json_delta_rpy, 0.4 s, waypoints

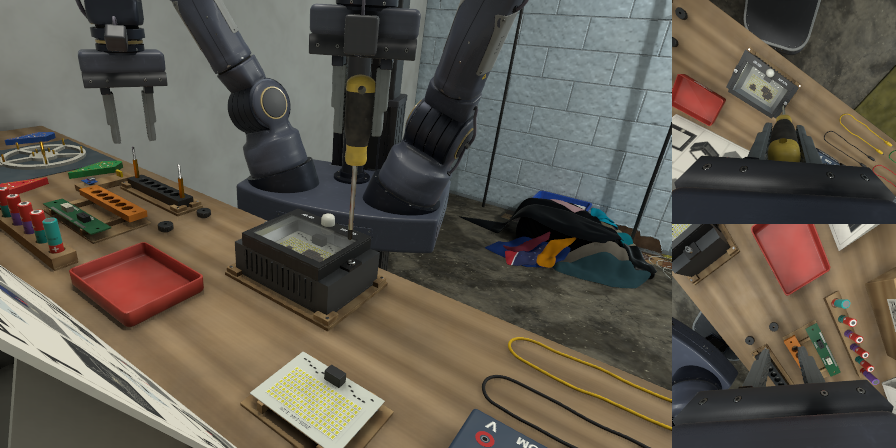R 424 -228 973, 0 0 -100, 72 -70 -1, 39. L 479 147 1045, 0 0 -100, -18 98 0, 33. Base. Camera 978 285 1163, -86 -27 -43, -32 94 5

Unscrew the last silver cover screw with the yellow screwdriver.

{"right": {"position": {"x": 0.0, "y": -0.7, "z": -0.4}}, "left": {"position": {"x": 0.7, "y": 4.7, "z": -22.1}, "rotation": {"roll": 0.2, "pitch": -0.2, "yaw": -27.3}, "grip": 0.00}}
